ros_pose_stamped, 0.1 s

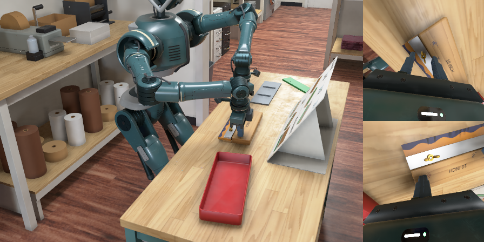R 516 -240 38, -4 26 -97, -16 95 26, 0. L 443 -70 50, 0 0 -100, 81 -58 0, 42. Base. Camera 991 -1452 760, -46 76 -46, 86 50 -3
right_pose: {position: {x: 0.5155, y: -0.2401, z: 0.0379}, orientation: {x: 0.081, y: -0.988, z: -0.131, w: 0.011}}
right_gripper: {position: 0.0000}
left_pose: {position: {x: 0.4429, y: -0.0698, z: 0.0502}, orientation: {x: 0.889, y: 0.458, z: 0.000, w: 0.003}}
left_gripper: {position: 0.0424}
base: {forward: 0.0000, left: 0.0000, turn_left: 0.000}

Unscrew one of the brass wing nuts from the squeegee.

right_pose: {position: {x: 0.5158, y: -0.2413, z: 0.0351}, orientation: {x: 0.079, y: -0.988, z: -0.130, w: 0.011}}
right_gripper: {position: 0.0001}
left_pose: {position: {x: 0.4429, y: -0.0705, z: 0.0490}, orientation: {x: 0.969, y: 0.245, z: 0.001, w: 0.001}}
base: {forward: -0.0001, left: 0.0000, turn_left: 0.000}
